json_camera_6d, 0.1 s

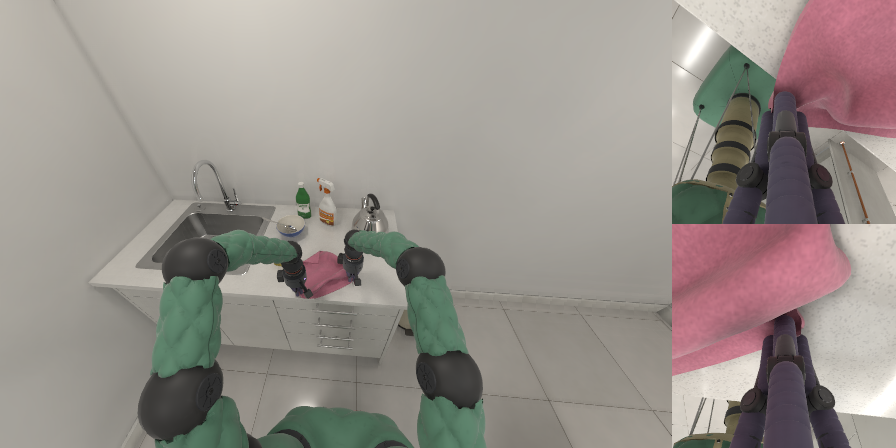R 69 238 979, 0 74 67, 77 -43 48, 7. L -150 273 900, 0 74 67, 43 -61 67, 6. Camera 856, 0 -74 -67
{"right": {"position": [0.069, 0.238, 0.979], "rotation": [-0.643, -0.515, 0.567, 0.766, -0.431, 0.477], "gripper": 0.007}, "left": {"position": [-0.150, 0.273, 0.900], "rotation": [-0.903, -0.288, 0.318, 0.429, -0.608, 0.668], "gripper": 0.006}}

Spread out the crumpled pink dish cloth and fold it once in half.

{"right": {"position": [0.073, 0.207, 0.938], "rotation": [-0.609, -0.532, 0.589, 0.793, -0.408, 0.452], "gripper": 0.007}, "left": {"position": [-0.148, 0.246, 0.871], "rotation": [-0.876, -0.324, 0.359, 0.483, -0.589, 0.648], "gripper": 0.005}}
